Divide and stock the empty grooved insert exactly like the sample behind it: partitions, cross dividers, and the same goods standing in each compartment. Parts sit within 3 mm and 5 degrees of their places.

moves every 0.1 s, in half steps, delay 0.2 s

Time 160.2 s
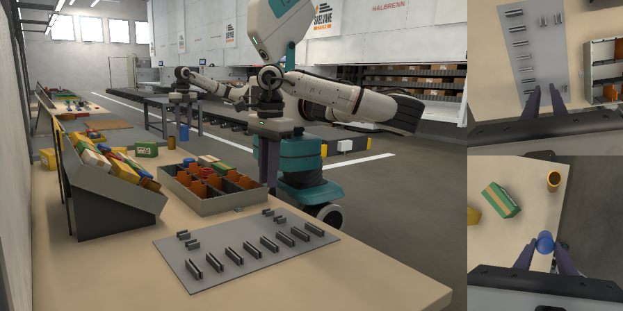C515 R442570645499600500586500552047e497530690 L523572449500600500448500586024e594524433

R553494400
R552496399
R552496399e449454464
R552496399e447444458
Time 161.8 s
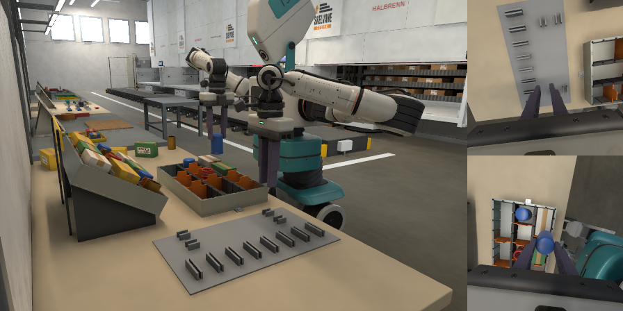C515 R487565558499600501586500552047e460488630 L523572449500600500448500586024e594524433

R551496397e523486391
R551496397e530492394
R547506406e532500404
R539520423e528510421
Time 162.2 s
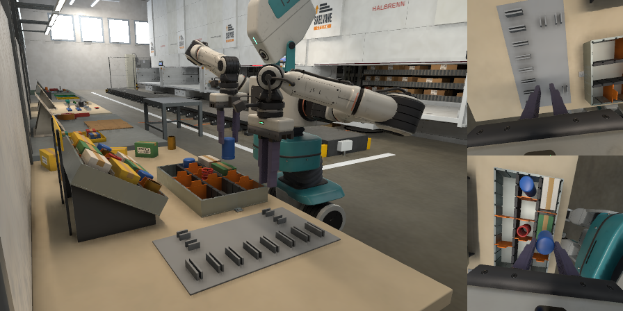C515 R498564536499600501586500552047e464483604 L523572449500600500448500586024e594524433

R525526446e518512446
R512524474e506510475
R502518492e497508492
R499510498499500498500e497504499
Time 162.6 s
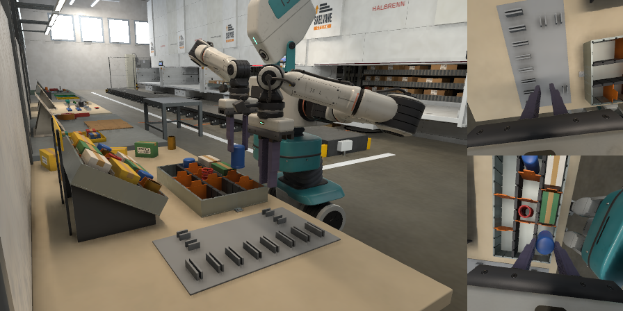C515 R505568522499600501586500552047e470484586 L523572449500600500448500586024e594524433

hold
R499500498
hold
hold
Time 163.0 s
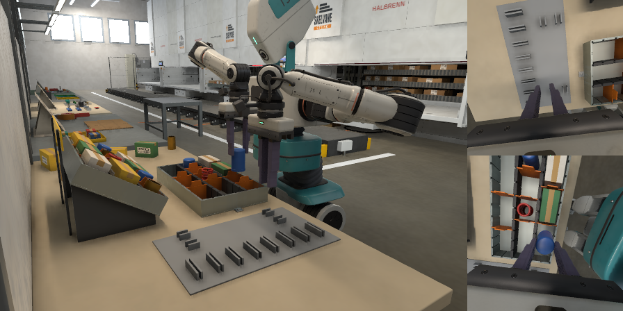C515 R505570522500600500586500552047e469485585 L523572449500600500448500586024e594524433

hold
R500514500
R500532500
R501550502
R501562502
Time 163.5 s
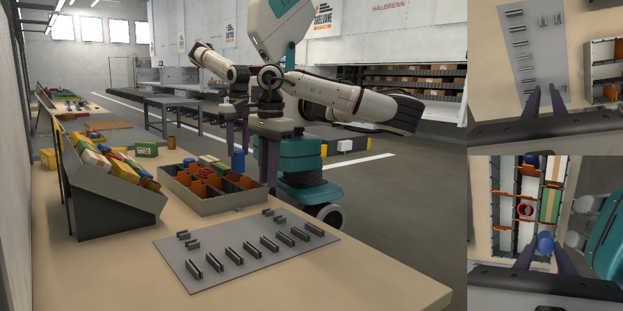C515 R505574522500600500586500552047e469487585 L523572449500600500448500586024e594524433

R500564500
R500556500
R500540500
R500524500
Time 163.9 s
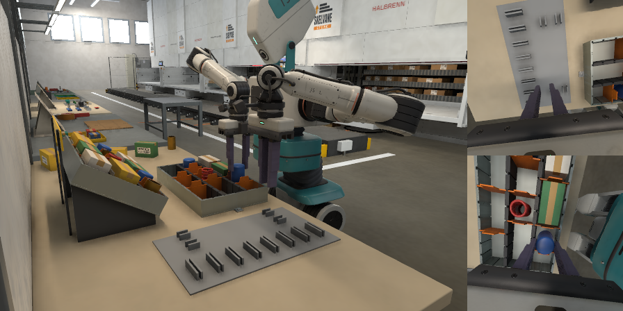C515 R505587522500600500586500552047e467492581 L523572449500600500448500586024e594524433

hold
hold
hold
R500500500500500500516
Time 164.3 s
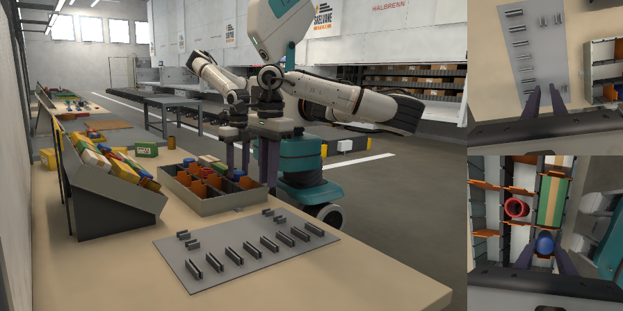C515 R505590522500600500586500552047e467494580 L523572449500600500448500586024e594524433

hold
hold
hold
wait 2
R500490500
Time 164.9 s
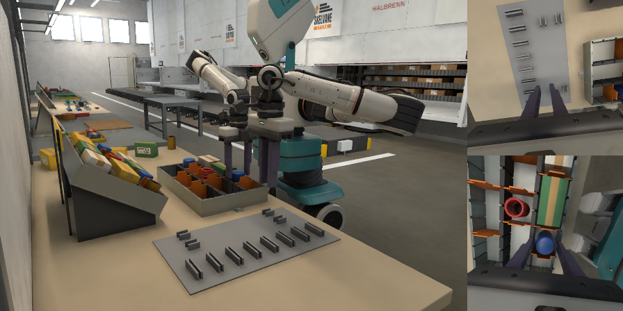C515 R505590522500600500586500552063e467494580 L523572449500600500448500586024e594524433

R500474500
R491456513
R480442536
R466450562501500502504e481466576
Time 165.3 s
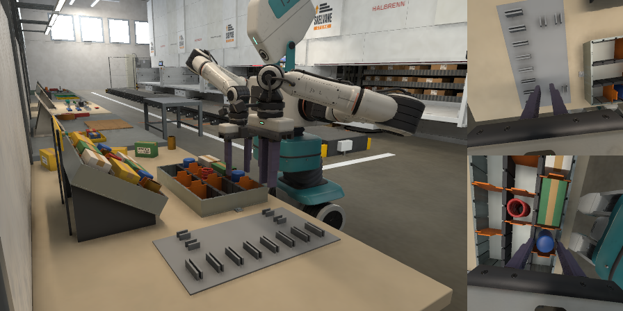C515 R505586522500600500586500552063e467493581 L523572449500600500448500586024e594524433

R456474584e474476594
R449492596e469494605
R446500598e470504611
R446502598e478510615
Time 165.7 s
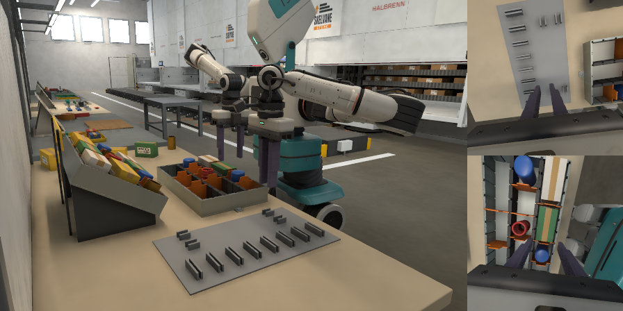C515 R497578537500600500586501552067e463487596 L524572449500600500448500586024e594524433

R447502600e487514619
R446500598e496518625
R444500599502500499505e508528625
R445502601503500501503e517536624
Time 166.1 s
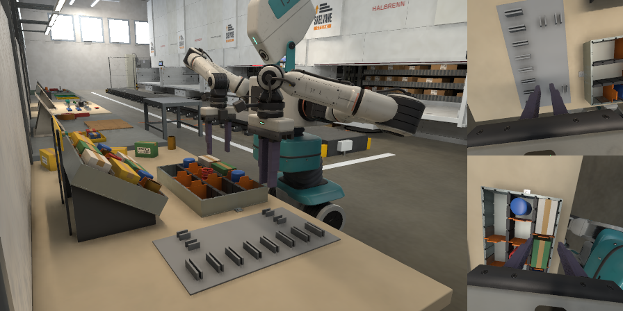C515 R485578559500600499586501552067e459489623 L523572449500600500448500586024e594524433

R444502599e527540622
R446500598503500501505e538548616
R444500599e548554609
R444500599e554560601
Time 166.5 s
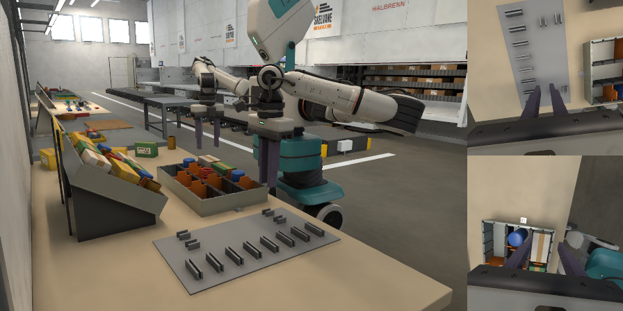C515 R474578580500600499586500552070e463497651 L523572449500600500448500586024e594524433

R444500599e557562587
R445500601
R445502601
R442502600
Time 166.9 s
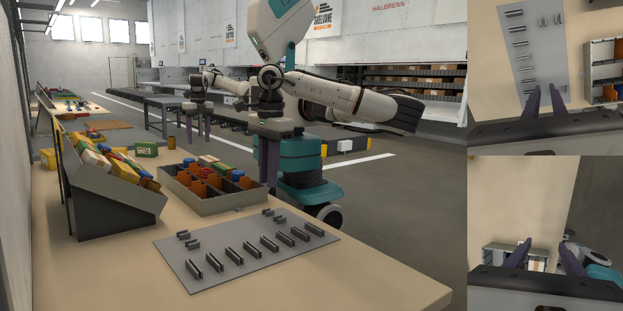C515 R462578602501600499585500552072e475510674 L523572449500600500448500586024e594524433

R442500600
R445500601
R446500602
R445500601
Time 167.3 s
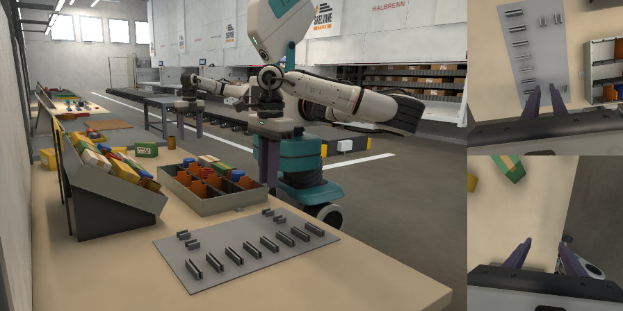C515 R450578623501600499585500552072e488524686 L523572449500600500448500586024e594524433

R445500601
R444500602e518520505
R444500602e506514501
R442500600
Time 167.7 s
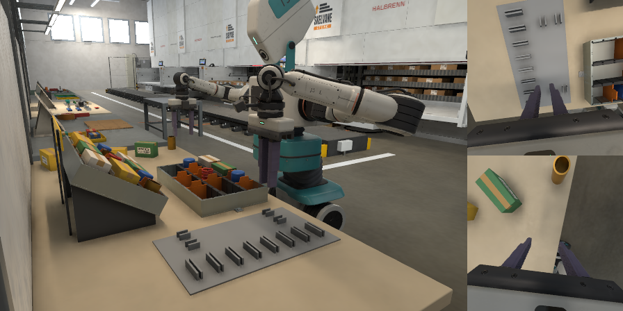C515 R439578645501600499585500552072e495531689 L523572449500600500448500586024e594524433

R445500601
R444500602
R444500602
R447504592
